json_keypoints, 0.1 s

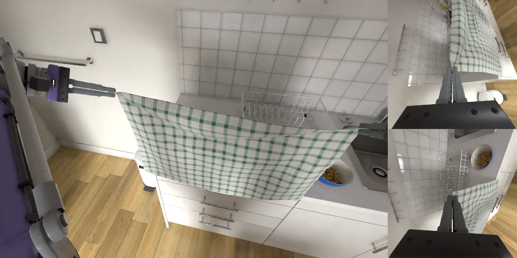R 422 -294 415, 79 4 -62, -62 0 -79, 2. L 420 342 423, 60 -64 -47, -62 0 -79, 2. Camera 37 18 707, 71 16 -69, 22 -98 0
{"right": {"points": [327.6, -299.0, 488.6, 428.7, -294.3, 423.2, 415.2, -294.2, 406.0]}, "left": {"points": [348.1, 419.6, 479.7, 413.5, 342.4, 414.3, 427.0, 342.4, 431.4]}}

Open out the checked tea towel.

{"right": {"points": [342.2, -298.8, 479.8, 443.0, -294.2, 414.1, 430.5, -294.1, 398.0]}, "left": {"points": [362.3, 419.5, 470.0, 428.5, 342.5, 405.4, 440.9, 342.5, 421.1]}}
